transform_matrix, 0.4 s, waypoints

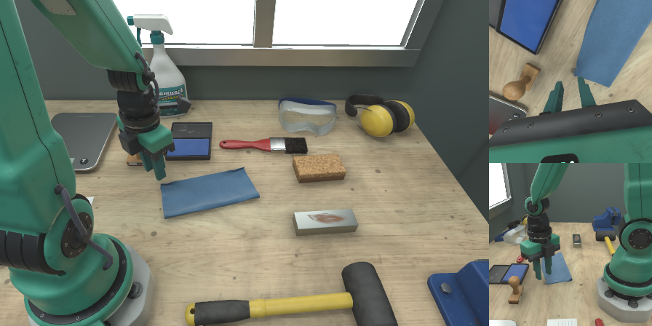R 215 140 53, -1 0 -100, 3 -100 0, 28. Camera 13 -289 514, 53 47 -70, 68 -74 3
matrix: 1.000 0.027 -0.007 0.215 0.027 -1.000 -0.004 0.140 -0.007 0.004 -1.000 0.053; gripper: 0.028

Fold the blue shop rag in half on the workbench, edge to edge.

matrix: 1.000 0.026 -0.017 0.248 0.026 -1.000 -0.009 0.140 -0.017 0.008 -1.000 0.141
